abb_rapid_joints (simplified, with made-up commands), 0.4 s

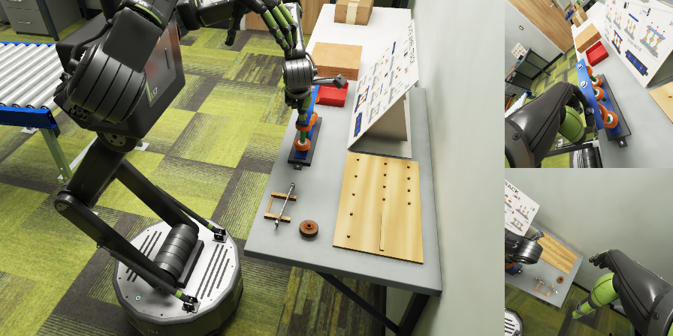R joints 126 37 -70 102 -87 109 -114, 406 -137 1281, 0 0 -100, 100 0 0, 96, tips 15 -12 123, 21 106 124, 4 106 125, -13 107 122, -28 104 102. L joints 108 13 -118 92 100 -103 169, 455 131 942, 0 0 -100, 13 -99 0, 10, tips 18 -29 107, 17 -65 108, 6 -43 74, -10 -41 66, -21 -39 59. Torso joints 403. Base. Camera 595 -816 1599, -22 71 -67, 96 27 -3
T_ROB_R: MoveAbsJ [126.0,36.9,-70.3,102.3,-86.6,108.9,-114.1], v10, fine, tool0;
T_ROB_R: g_MoveTo 96.0;
T_ROB_R: Set_thumb [15.0,-12.0,123.1];
T_ROB_R: Set_index [21.1,105.6,124.2];
T_ROB_R: Set_middle [4.0,106.2,125.3];
T_ROB_R: Set_ring [-12.5,106.7,121.6];
T_ROB_R: Set_little [-28.1,104.4,102.2];
T_ROB_L: MoveAbsJ [108.1,13.3,-118.3,91.8,100.4,-102.8,168.5], v10, fine, tool0;
T_ROB_L: g_MoveTo 10.4;
T_ROB_L: Set_thumb [17.7,-29.0,106.5];
T_ROB_L: Set_index [17.5,-65.4,107.5];
T_ROB_L: Set_middle [6.2,-43.5,74.3];
T_ROB_L: Set_ring [-9.7,-40.6,66.1];
T_ROB_L: Set_little [-21.3,-39.1,59.2];
Set_torso [403.0];
Set_base [0.0,0.0,0.0];

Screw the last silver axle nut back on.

T_ROB_R: MoveAbsJ [125.9,36.9,-70.2,102.3,-86.6,108.8,-114.1], v10, fine, tool0;
T_ROB_L: MoveAbsJ [108.2,13.3,-118.4,92.2,100.1,-102.7,167.6], v10, fine, tool0;
T_ROB_L: g_MoveTo 3.7;
T_ROB_L: Set_thumb [17.7,-34.0,106.5];
T_ROB_L: Set_index [18.5,-60.4,107.5];
T_ROB_L: Set_middle [6.1,-43.6,74.6];
T_ROB_L: Set_ring [-9.8,-40.6,65.8];
T_ROB_L: Set_little [-21.1,-39.2,58.8];
Set_base [0.0,-0.1,0.0];
